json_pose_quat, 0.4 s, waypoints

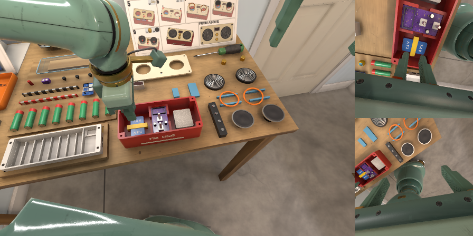R 452 -159 288, 0 0 -100, 0 -100 0, 110. L 393 164 101, 1 0 -100, -94 -33 -1, 23. Base. Camera 183 12 446, 52 9 -85, 17 -99 0
{"right": {"position": [0.452, -0.159, 0.288], "rotation": [0.000, 1.000, 0.000, -0.001], "gripper": 0.110}, "left": {"position": [0.393, 0.164, 0.101], "rotation": [0.002, -0.815, 0.580, -0.003], "gripper": 0.023}, "base": [0.000, 0.000, 0.000]}

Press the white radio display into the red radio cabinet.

{"right": {"position": [0.452, -0.158, 0.288]}, "left": {"position": [0.397, 0.166, 0.107], "rotation": [0.002, -0.827, 0.562, -0.002], "gripper": 0.046}}
